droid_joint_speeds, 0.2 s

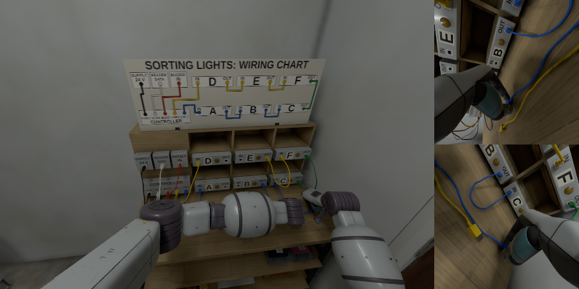R joints 25 23 9 101 18 -68 -29, 705 -484 27, 17 -39 -90, 95 30 5, 3, tips 20 40 153, 24 71 155, 9 56 79. L joints 75 -2 -92 77 16 -114 69, 659 -134 30, -1 62 -79, -99 -12 -8, 3, tips 21 -41 153, 25 -73 155, 9 -56 79. Torso joints 540. Base. Head 0 29. Camera 157 0 695, 88 0 -48, 0 -100 0

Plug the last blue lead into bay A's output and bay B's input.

[0.02, -0.02, 0.02, 0.08, -0.01, -0.10, 0.00, 1.00, 0.000, -0.008, 0.002, 0.000, 0.007, 0.005, 0.000, 0.000, 0.000, 0.07, 0.08, 0.00, 0.17, 0.00, 0.03, -0.10, 1.00, 0.000, 0.000, 0.000, 0.000, 0.000, 0.000, 0.000, 0.000, 0.000, 0.000, 0.000, 0.000, 0.00, 0.00, 0.00]
